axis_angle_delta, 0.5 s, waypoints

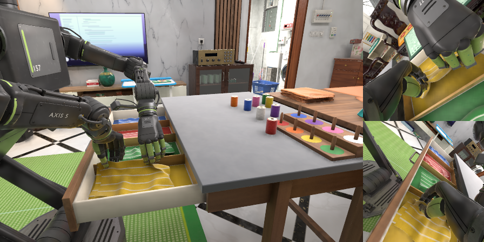R 293 -126 707, 0 0 -100, -9 100 0, 0, tips 16 42 122, 21 57 125, 4 56 124, -12 53 122, -28 55 109. L 420 -103 704, 7 1 -100, -12 99 0, 0, tips 16 -42 122, 21 -56 125, 4 -55 124, -13 -52 122, -28 -54 109. Base. Camera 521 -692 1041, 1 94 -33, 100 -2 -2

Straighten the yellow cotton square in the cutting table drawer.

right position: 0.7 -2.8 2.5; thumb: 0.1 0.7 -0.2; index: -0.1 -0.5 -0.1; middle: 0.0 -0.2 -0.1; ring: 0.0 0.0 0.0; little: 0.0 0.0 0.0
left position: 0.7 -2.9 2.9; rotation: 0.13 0.04 -0.99 4.9; thumb: 0.1 -0.6 -0.2; index: -0.1 0.6 -0.2; middle: 0.0 0.0 0.0; ring: 0.0 0.0 0.0; little: 0.0 0.0 0.0
base: 0.0 0.0 0.0
